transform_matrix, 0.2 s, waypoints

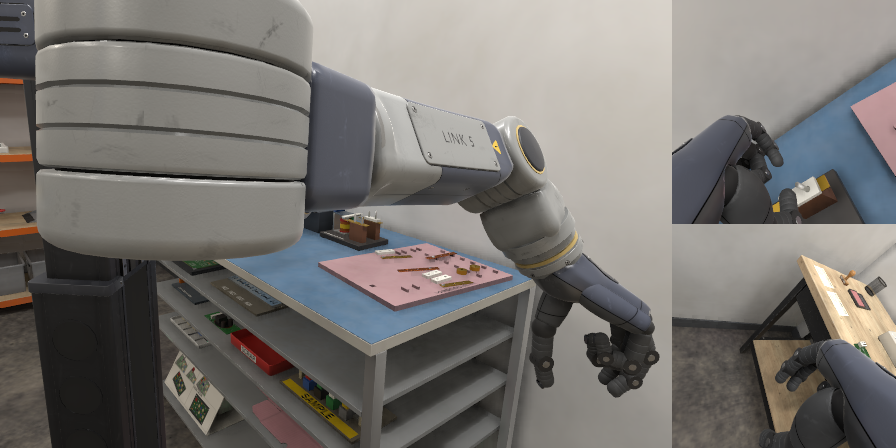R 492 -240 175, 1 0 -100, 100 0 1, 49, tips 15 14 125, 24 79 126, 6 78 125, -10 40 66, -21 40 60. L 349 766 129, 4 1 -100, -74 -67 -3, 14, tips 17 -27 106, 18 -67 108, 7 -44 74, -10 -41 66, -21 -39 60. Base. Camera 251 -658 428, -2 97 -25, 100 3 4
right matrix: 0.000 1.000 0.005 0.492 1.000 0.000 -0.005 -0.240 -0.005 0.005 -1.000 0.175; gripper: 0.049; thumb: 0.015 0.014 0.125; index: 0.024 0.079 0.126; middle: 0.006 0.078 0.125; ring: -0.010 0.040 0.066; little: -0.021 0.040 0.060
left matrix: 0.672 -0.739 0.038 0.349 -0.740 -0.673 0.007 0.766 0.021 -0.033 -0.999 0.129; gripper: 0.014; thumb: 0.017 -0.027 0.106; index: 0.018 -0.067 0.108; middle: 0.007 -0.044 0.074; ring: -0.010 -0.041 0.066; little: -0.021 -0.039 0.060
base: 0.000 0.000 0.000

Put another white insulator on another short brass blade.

right matrix: 0.000 1.000 0.005 0.493 1.000 0.000 -0.004 -0.240 -0.004 0.005 -1.000 0.175; thumb: 0.015 0.014 0.124; little: -0.022 0.040 0.059
left matrix: 0.672 -0.739 0.042 0.351 -0.740 -0.672 0.014 0.767 0.018 -0.040 -0.999 0.133; index: 0.017 -0.067 0.108; middle: 0.007 -0.044 0.073; ring: -0.010 -0.040 0.066
